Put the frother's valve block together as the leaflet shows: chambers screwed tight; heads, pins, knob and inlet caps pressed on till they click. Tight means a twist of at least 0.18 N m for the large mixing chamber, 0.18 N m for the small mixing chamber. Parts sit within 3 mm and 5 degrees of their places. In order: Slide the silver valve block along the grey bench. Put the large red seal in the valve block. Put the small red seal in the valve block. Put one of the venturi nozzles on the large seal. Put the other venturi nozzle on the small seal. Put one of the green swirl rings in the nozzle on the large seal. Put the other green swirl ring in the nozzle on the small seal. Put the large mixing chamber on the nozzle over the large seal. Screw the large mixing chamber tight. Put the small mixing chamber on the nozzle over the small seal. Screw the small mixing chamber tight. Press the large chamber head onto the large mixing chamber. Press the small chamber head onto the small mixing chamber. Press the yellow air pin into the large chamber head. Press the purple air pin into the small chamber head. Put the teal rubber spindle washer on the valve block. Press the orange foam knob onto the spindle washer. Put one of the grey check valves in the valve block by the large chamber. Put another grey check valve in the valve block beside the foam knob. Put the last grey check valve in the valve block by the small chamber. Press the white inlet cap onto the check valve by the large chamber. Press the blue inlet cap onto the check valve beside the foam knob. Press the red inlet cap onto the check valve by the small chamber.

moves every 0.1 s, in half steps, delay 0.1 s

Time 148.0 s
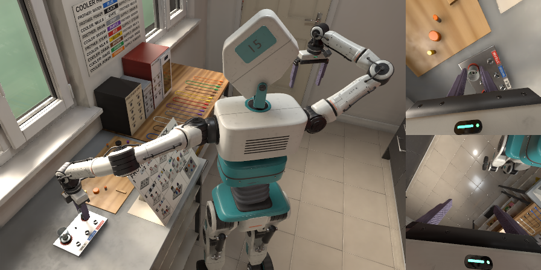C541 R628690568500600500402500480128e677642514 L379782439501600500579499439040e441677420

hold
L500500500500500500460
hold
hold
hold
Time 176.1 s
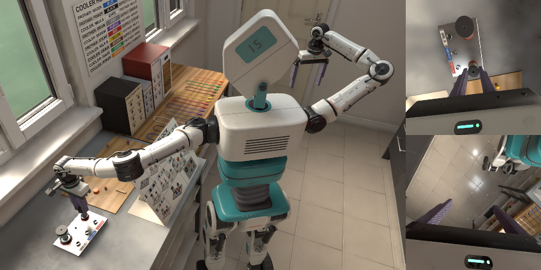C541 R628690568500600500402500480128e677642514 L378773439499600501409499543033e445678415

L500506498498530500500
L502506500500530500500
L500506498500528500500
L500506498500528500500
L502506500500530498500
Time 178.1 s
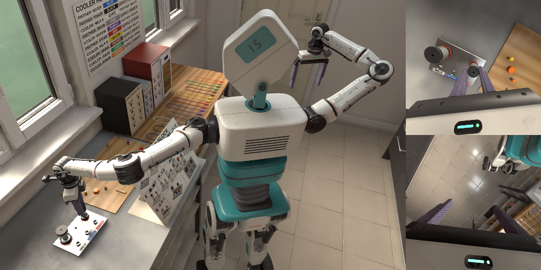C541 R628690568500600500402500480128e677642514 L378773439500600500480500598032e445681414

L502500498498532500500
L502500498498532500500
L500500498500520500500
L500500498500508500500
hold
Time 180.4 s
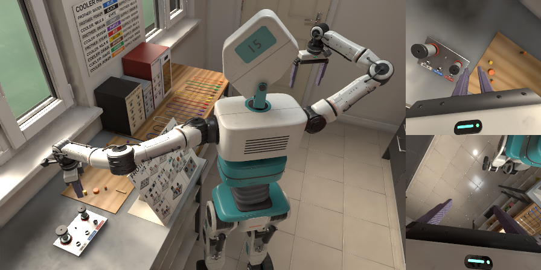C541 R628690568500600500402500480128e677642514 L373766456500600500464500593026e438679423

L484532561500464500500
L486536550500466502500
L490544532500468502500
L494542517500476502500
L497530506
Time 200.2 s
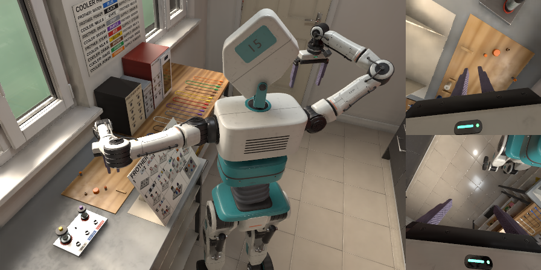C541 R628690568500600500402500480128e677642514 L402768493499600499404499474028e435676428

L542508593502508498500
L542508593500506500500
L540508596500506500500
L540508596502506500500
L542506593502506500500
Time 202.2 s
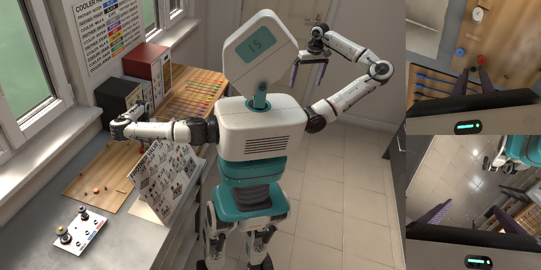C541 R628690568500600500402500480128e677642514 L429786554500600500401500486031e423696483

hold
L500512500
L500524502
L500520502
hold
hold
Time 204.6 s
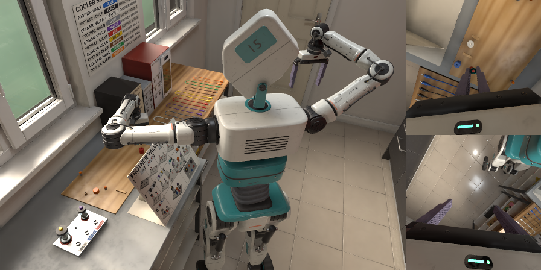C541 R628690568500600500402500480128e677642514 L421766535500600501404500473018e422687460

L457496401500478500500
L455496399500478500500e529474416
L457496399498476500500e532482423
L455496401498476500500
L455496401498476500500
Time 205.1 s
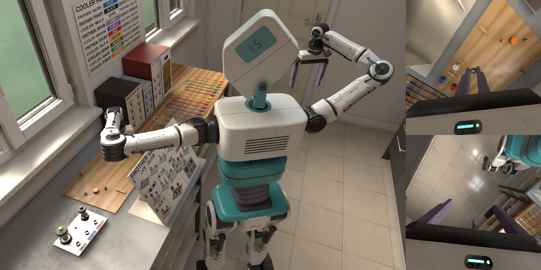C541 R628690568500600500402500480128e677642514 L409765507500600500412500453018e429680437

L457494399498474500500
L457494399500474500500
L455496401500474500500e536494453
L455496401498476500500
L457496401498476500500
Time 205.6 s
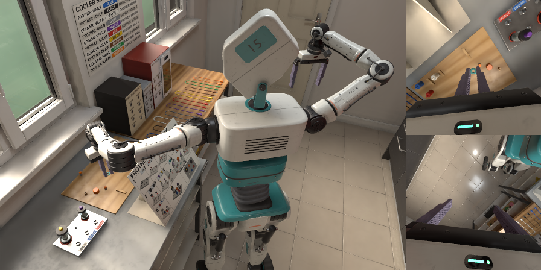C541 R628690568500600500402500480128e677642514 L396763479500600500426501432018e440675421

L457496401498476500500
L455494401500476502500
L455496401500478502500
L455498399498480500500
L455502401498480500500
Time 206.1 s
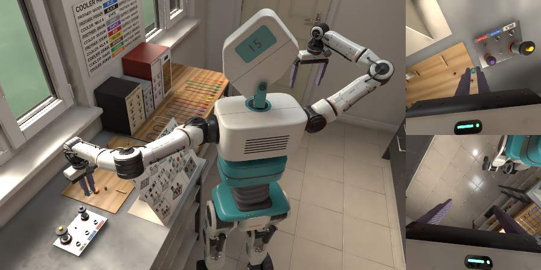C541 R628690568500600500402500480128e677642514 L384762451500600501443500418018e447674414

L458510405498480502500e499522496
L463536418498484502500
L472562435498486500500
L484572466498490500500
L493568491498494502500
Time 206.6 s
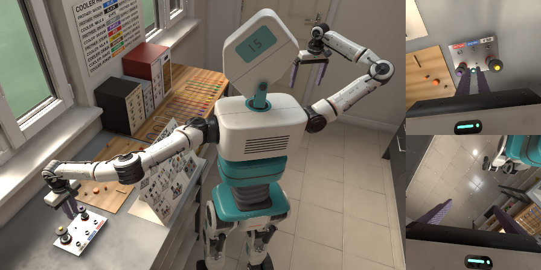C541 R628690568500600500402500480128e677642514 L374770427501600500458501409018e445681415

L498550500
L500532500
L500516502
hold
hold
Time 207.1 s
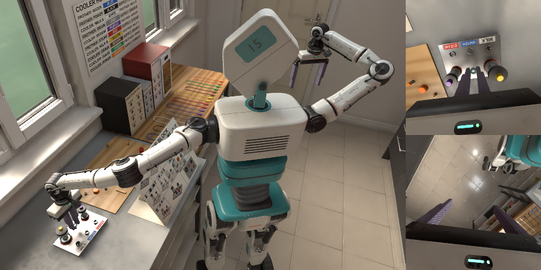C541 R628690568500600500402500480128e677642514 L373782425500600500461499408018e443687416

hold
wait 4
L500502498
L500506498
L500510500
L500510500
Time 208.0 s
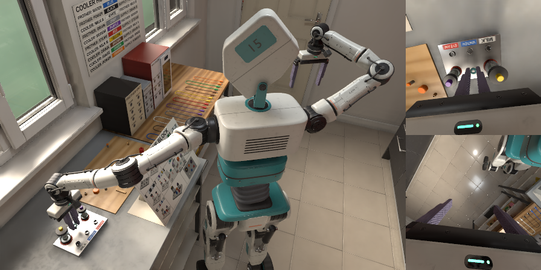C541 R628690568500600500402500480128e677642514 L373782425500600500461500408018e443687417

L500510500
L500510500
L500512500
L500512500
L500510500
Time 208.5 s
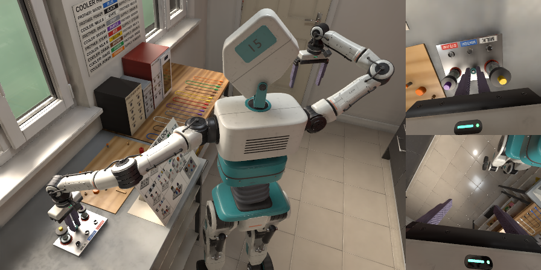C541 R628690568500600500402500480128e677642514 L373785425500600500461500408018e442689417

L500508500
hold
hold
L500500500500500500514
L500500500500500500512
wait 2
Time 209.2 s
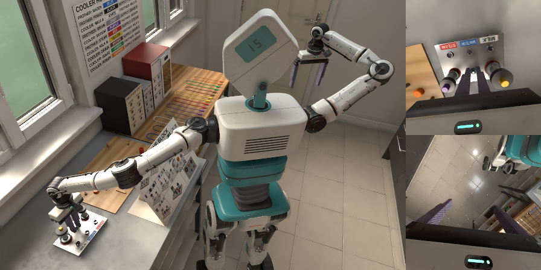C541 R628690568500600500402500480128e677642514 L373787425500600500461499408018e442690418

hold
hold
hold
L500488500
L500468500
L500440500
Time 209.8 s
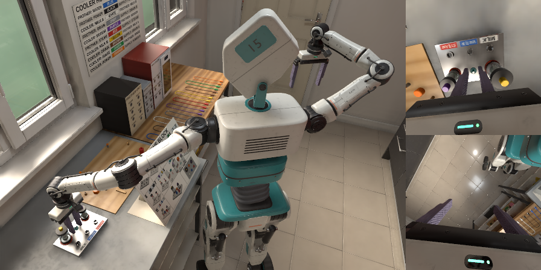C541 R628690568500600500402500480128e677642514 L373786425500600500461500408030e442689417

L500412498502500500505
L503398508502498498500
L505398520500492498500
L506428548500486500500
L510470581500482500503
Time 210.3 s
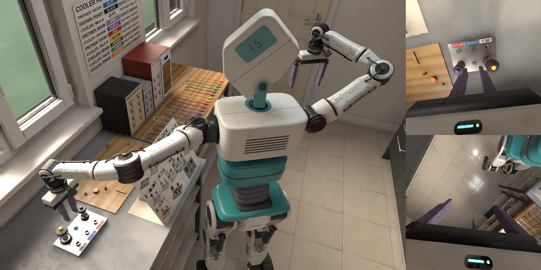C541 R628690568500600500402500480128e677642514 L373762427500600500463500407035e446678414

L515506603500478498500
L516528607500476498500
L515536605502474500500
L515538603502474500500
L515542599502474500500
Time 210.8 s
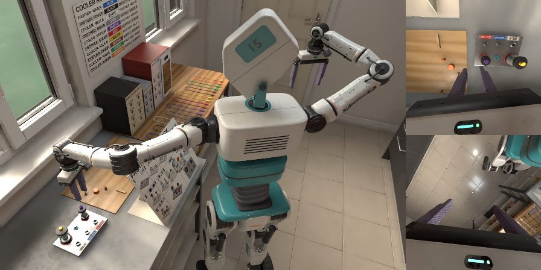C541 R628690568500600500402500480128e677642514 L377764454500600500484500401038e441675420

L512548593500476500505
L509556571500478500500
L508562543502480500500
L503552520502486502500
L501536506500496502497
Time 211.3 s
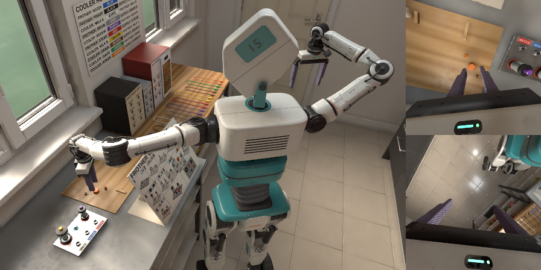C541 R628690568500600500402500480128e677642514 L380778475501600500506500400043e432679432

L500520500
hold
L500500498502500500507
hold
hold
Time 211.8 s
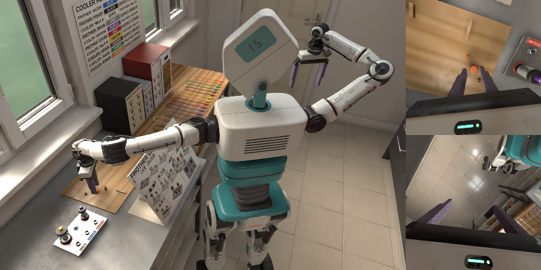C541 R628690568500600500402500480128e677642514 L380783476500600500508500400040e431680433

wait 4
L500502502
L502506504
L502516504
L500524502
L498522500
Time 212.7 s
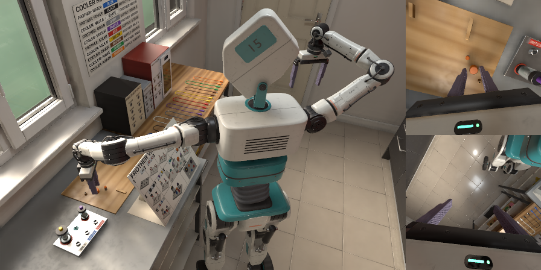C541 R628690568500600500402500480128e677642514 L381785476500600500508500400040e430680434

L500516498
L500508500
hold
L500502500
L500502500500500500460
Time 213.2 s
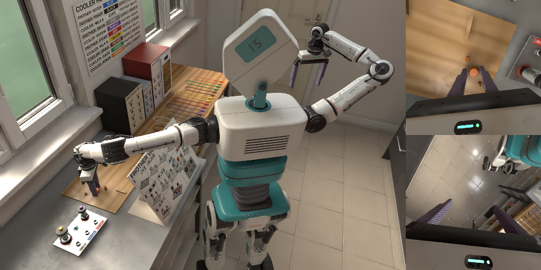C541 R628690568500600500402500480128e677642514 L380789476500600500508500400040e429681436

L500500500
hold
hold
hold
hold
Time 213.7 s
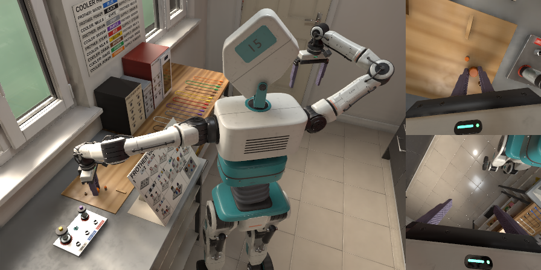C541 R628690568500600500402500480128e677642514 L380789476500600500508500400027e429681436

hold
hold
L500482500
L500462498500498500500
L498438486500496500500
L496422472500492500500e525488458
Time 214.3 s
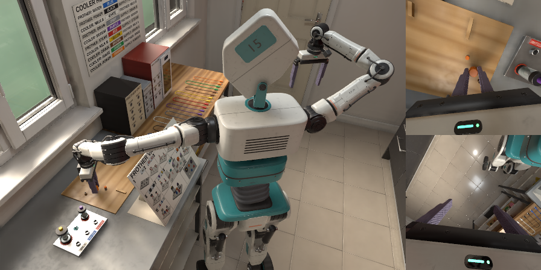C541 R628690568500600500402500480128e677642514 L380783476500600500509500400026e430680434

L494424450500488498500
L489438429500488498500
L487454413500486500500
L486468405498484500500
L486478403498484500500
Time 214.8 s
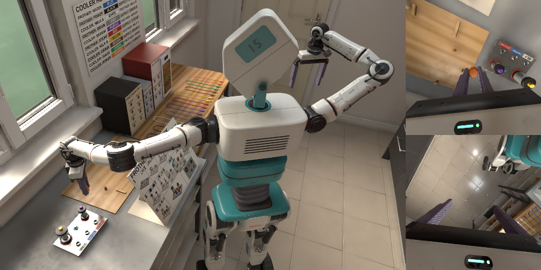C541 R628690568500600500402500480128e677642514 L378766458500600500521501402026e439675422

L485486401500484500500
L485496401500484500500
L486510403498486500500
L488536423498488500500
L491562445500490500500
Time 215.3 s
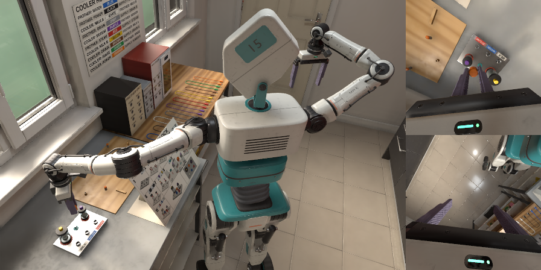C541 R628690568500600500402500480128e677642514 L374765431500600500535500406026e444675416

L494568472
L497560492
L500542500
L500526500
L500512500
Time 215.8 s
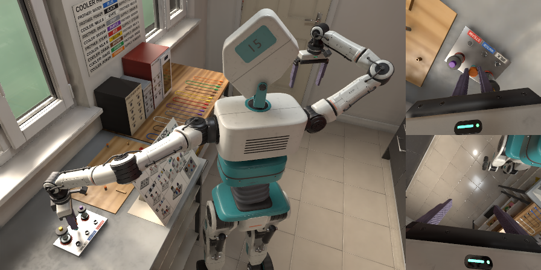C541 R628690568500600500402500480128e677642514 L373780425500600500538500408026e442684417

hold
L500500500
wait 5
L502502500
L502506500
L500510500
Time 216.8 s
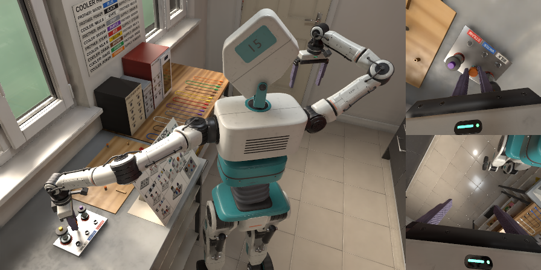C541 R628690568500600500402500480128e677642514 L373782425500600500538500408026e442685418

L498510502
L500510500
L500512500
L500512500
L500510500
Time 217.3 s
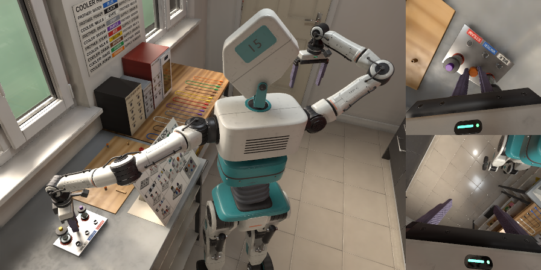C541 R628690568500600500402500480128e677642514 L373785426500600500538500408026e441686418

L500510500
L500512500
L500516500
hold
L498504500
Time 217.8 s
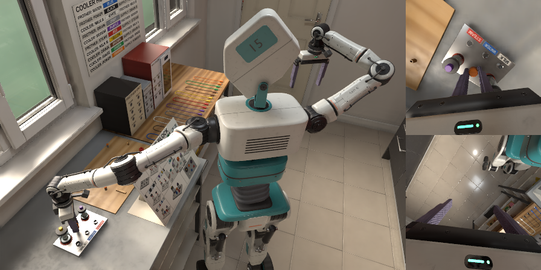C541 R629690568500600500402500480128e677642514 L373786426500600500538501408026e441687419

hold
hold
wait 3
L500502500
hold
hold
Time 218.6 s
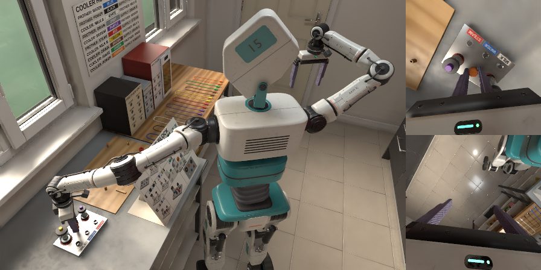C541 R628690568500600500402500480128e677642514 L373786426500600500538500408026e441687418

hold
L500500500
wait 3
L500500500500500500514
L500500500500500500512
hold
hold
L500498500
L500486500
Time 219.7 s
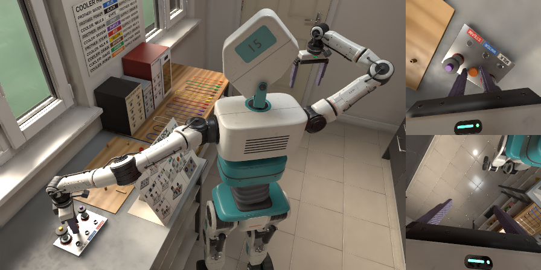C541 R628690568500600500402500480128e677642514 L373786426500600500538500408038e441687418

L500470500
L500442498
L500416500
L503404506
L506408517500498500496
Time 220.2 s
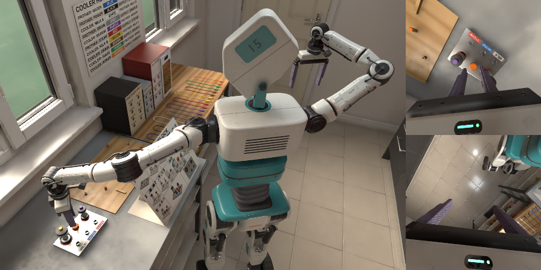C541 R628690568500600500402500480128e677642514 L373770426500600500538500408038e444680416

L516440546
L526478577500498498492
L530506593
L530520595500498500487
L530524595
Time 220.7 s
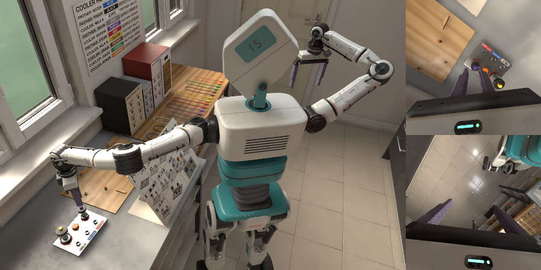C541 R628690568500600500402500480128e677642514 L379761443500600499540499408025e446671416

L532524595502496500500
L532526595
L530526593502498498500
L529534587500498498500
L526544577500498500503
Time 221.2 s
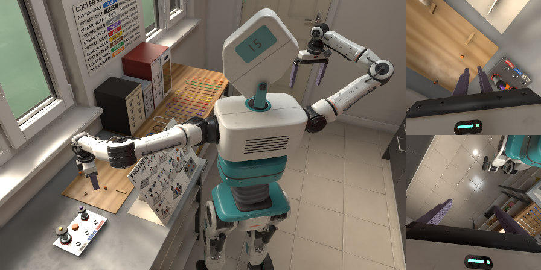C541 R628690568500600500402500480128e677642514 L387768470500600500542500409025e440671422

L517552550
L509554525502498500500
L501542510
L500528502500500500496
L500514500
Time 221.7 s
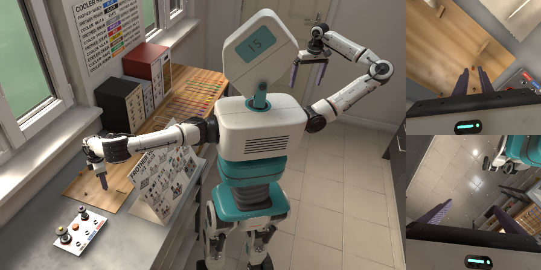C541 R628690568500600500402500480128e677642514 L391781480500600500544500410028e433675431

hold
L500500500502500502506
hold
L500500498500500500500
hold
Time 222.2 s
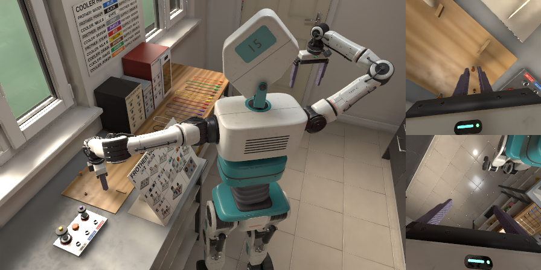C541 R628690568500600500402500480128e677642514 L391782480500600500543500410024e433675431

L500500500
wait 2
L500510502
L501520504
L500516502
L500508502
